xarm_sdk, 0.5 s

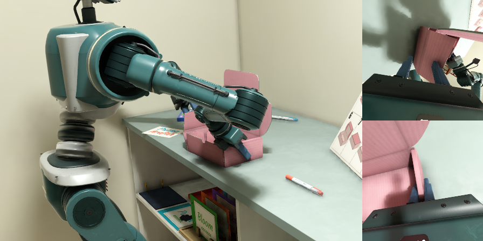R 439 -108 825, 61 6 -79, 9 -100 0, 9. L 401 161 896, 6 -68 -73, 7 -73 68, 50. Base. Camera -323 -1408 1338, 38 89 -25, 91 -41 -8
right.set_servo_cartesian([439.2, -108.0, 824.7, -180.0, -37.7, 5.4])
right.set_gripper_position(68)
left.set_servo_cartesian([401.4, 161.4, 896.3, 136.9, 0.2, 5.6])
left.set_gripper_position(385)
base.move(0.0, 0.0, 0.0)

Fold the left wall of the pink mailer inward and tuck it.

right.set_servo_cartesian([439.1, -108.0, 821.4, -180.1, -38.1, 5.4])
right.set_gripper_position(0)
left.set_servo_cartesian([403.7, 136.5, 889.1, 137.8, 0.1, 5.6])
left.set_gripper_position(463)
base.move(-0.2, 0.0, 0.0)
